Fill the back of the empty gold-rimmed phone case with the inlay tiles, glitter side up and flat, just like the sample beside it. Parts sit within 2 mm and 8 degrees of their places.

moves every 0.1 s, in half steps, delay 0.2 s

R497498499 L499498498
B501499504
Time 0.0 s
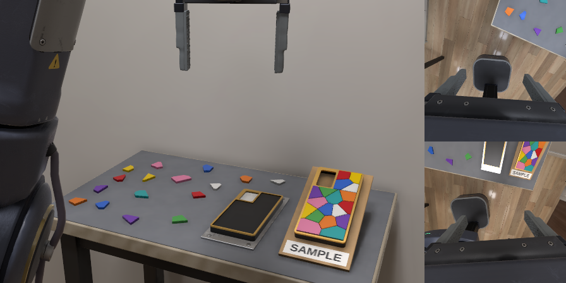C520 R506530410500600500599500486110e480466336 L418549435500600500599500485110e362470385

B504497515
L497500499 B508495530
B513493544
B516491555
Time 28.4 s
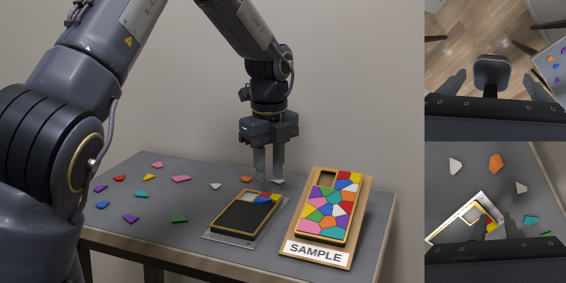C520 R529598482503600501583497556032e487491434 L372549452500600500593500536110e348470380

R523528556499480503500
R512526532500490500500
R507522512500496500500
R502510504
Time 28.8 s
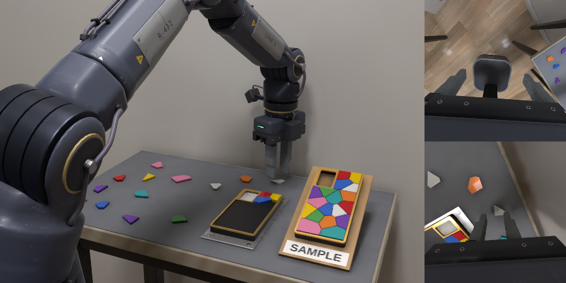C520 R534604494500600500574500567032e491505443 L372549452500600500593500536110e348470379

R500502500
hold
hold
hold
R501500497
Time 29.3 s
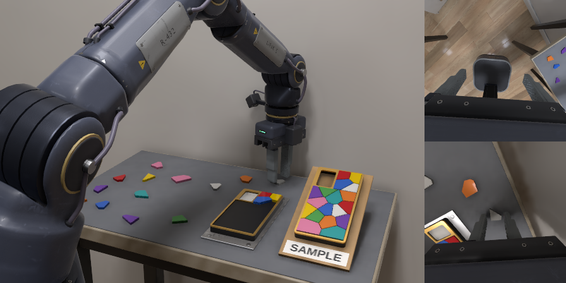C520 R535606495500600500574500567032e492506443 L372549452500600500593500536110e348470379

R502504499
R500508500
R499506498
R499502498
hold
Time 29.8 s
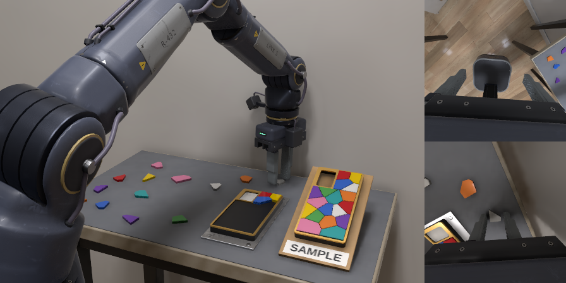C520 R535607495500600500574500567032e492507444 L372549452500600500593500536110e348470379

R499498498502498499483
hold
R498496496500500500500
hold
R499498498
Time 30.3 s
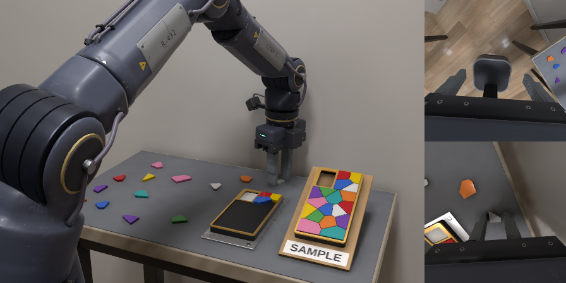C520 R535608495500600501573499568027e492507444 L372549452500600500593500536110e348470379

hold
hold
hold
hold
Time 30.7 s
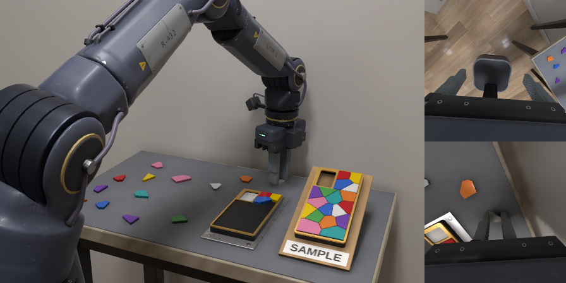C520 R535608495500600500573500568021e492507444 L372549452500600500593500536110e348470379

hold
R498484492500498500500
R496468484502496499500
R489456458505486497500
R481454431507476496500
R474464403509468495500
R472480391508462494500
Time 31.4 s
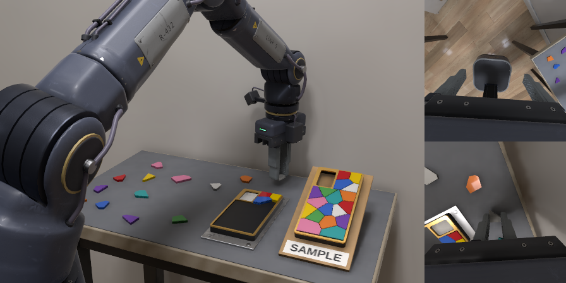C520 R534601489501600503568497573021e491496436 L372549452500600500593500536110e348470379

R473496397506464494500
R476506411506470494500
R484516443504480495500
R490518464
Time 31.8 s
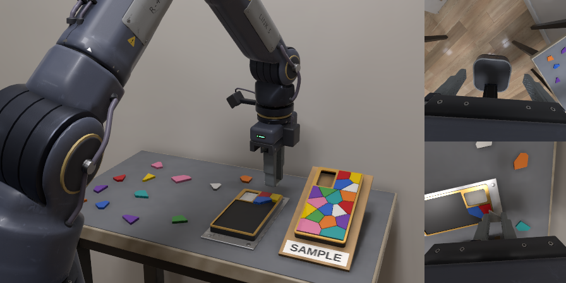C520 R528598468504599509548490587021e490482421 L372549451500600500593500536110e348470380

R494512485500496500500
hold
hold
hold
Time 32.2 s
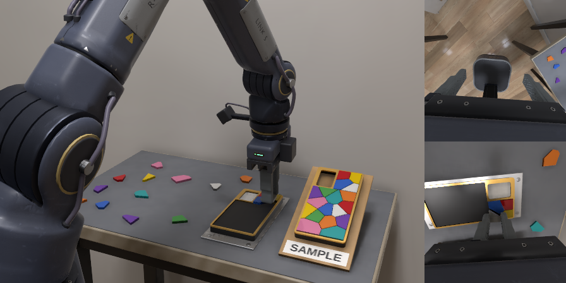C520 R526601462505599511541488590021e491482420 L372549452500600500593500536110e348470380

hold
R499500498
R498502496
R498506496
R498508496
R499506498
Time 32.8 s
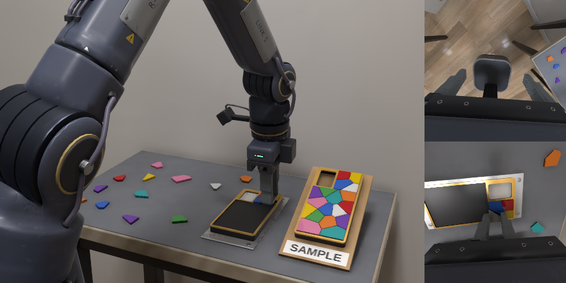C520 R526602462505599511541488590021e491482420 L372549452500600500593500536110e348470380

R502502499
R502500499
R502500499
R502498499
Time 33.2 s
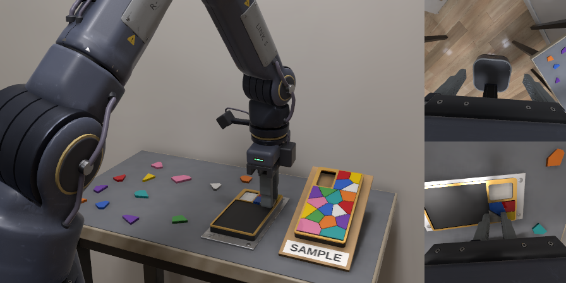C520 R526603462505599511541488590021e492483421 L372549452500600500593500536110e348470380

hold
hold
hold
hold
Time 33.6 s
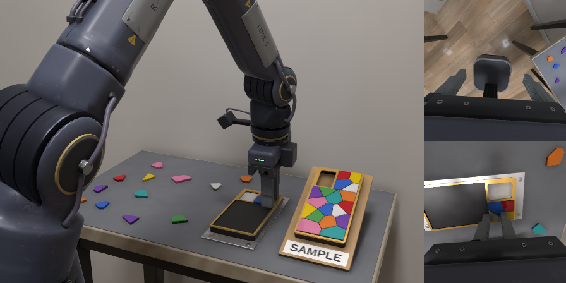C520 R527604462505599511541488590021e492483421 L372549452500600500593500536110e348470380

R499498498500500500515
R499498498500500500505
hold
hold
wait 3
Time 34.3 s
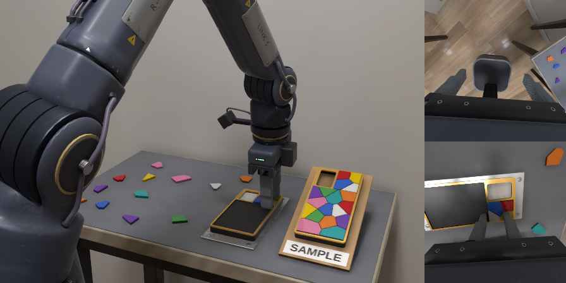C520 R527604462505599511541488590026e492483421 L372549452500600500593500536110e348470380

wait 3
R499490498
R495480498500502500508
R478470501501512502500
R452468503502528504500
R415474506501548506500
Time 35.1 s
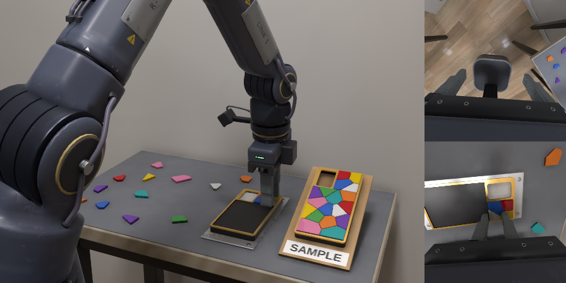C520 R526601462505599511542488590026e490481419 L372549452500600500593500536110e348470380

R389482509499562507500
R375486512497570508500
R372490511497572508500
R373494508497572508500e428486513
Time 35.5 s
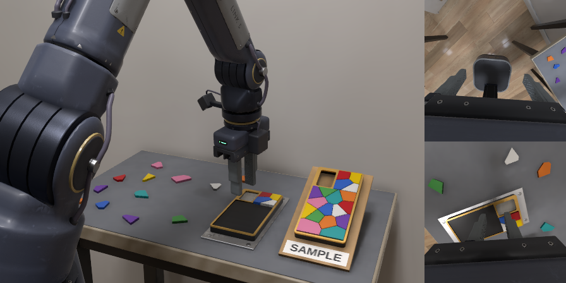C520 R507596464504599509572490569034e479475419 L372549452500600500593500536110e348470380

R377496506497572508500e424490515
R374498510499572507500e419494518
R372504511498572505500e413500519
R373506513497572506500e407506520
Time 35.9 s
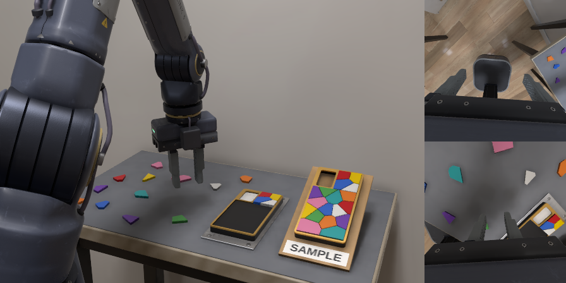C520 R481596467503600506597496522034e462473422 L372549452500600500593500536110e349470380

R373508513497572506500
R371512514498572505500
R377520511497570504500
R395526508497560504500
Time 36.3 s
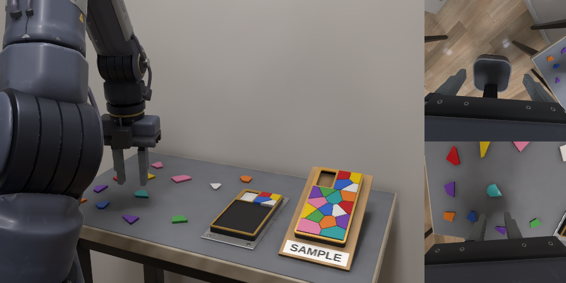C520 R454597470502600503596499470034e441475425 L372549452500600500593500536110e349470380

R418530507497548504500
R447528503499530503500
R473524501501514502500
R491512500501506502500
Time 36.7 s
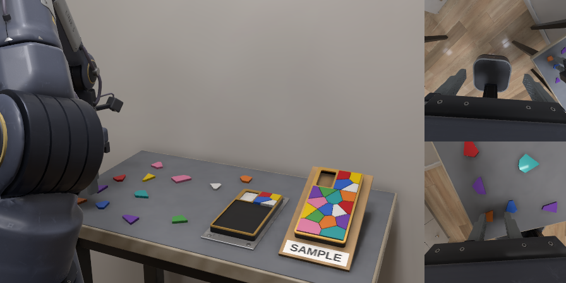C520 R434603472501600500576499435034e426481428 L372549451500600500593500536110e349470379

R499504498
hold
hold
hold
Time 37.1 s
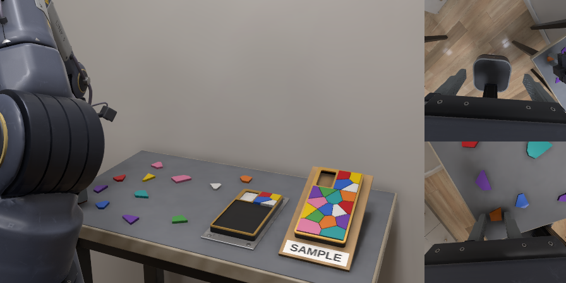C520 R432606472500600500573500432034e425482429 L372549451500600500593500536110e349470379

R500502500
R501504502500498500500
R502506499
R501506497
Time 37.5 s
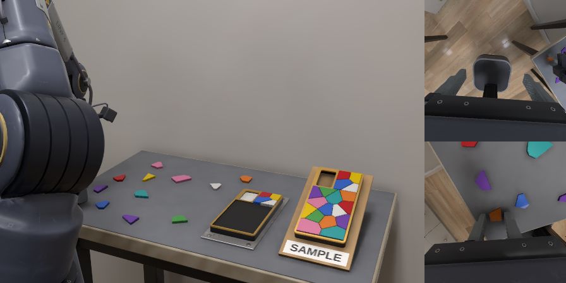C520 R432606473500600500574500433034e425483430 L372549451500600500593500536110e349470379

hold
hold
R500498500500500500483
hold
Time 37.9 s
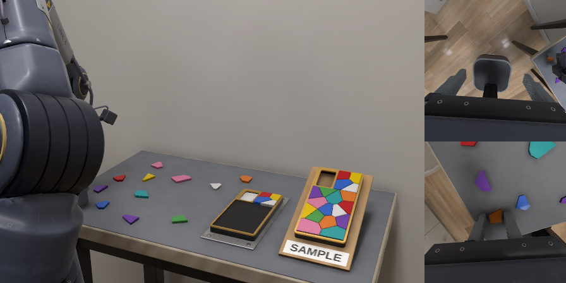C520 R432607473500600500574500433034e425483431 L372549452500600500593500536110e349470379

hold
R501498497
hold
hold
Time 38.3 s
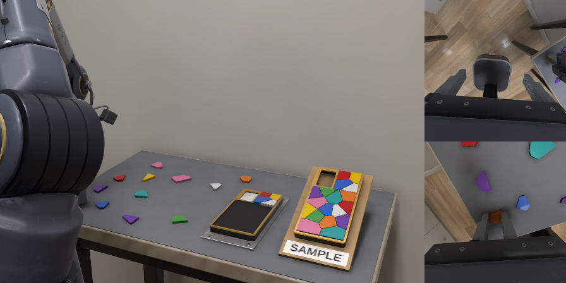C520 R432607473500600500574500433022e425483431 L372549452500600500593500536110e349470379

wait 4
R505486497502498499500
R514474497502492499500
R539464493502478499500
R566462488502462499500
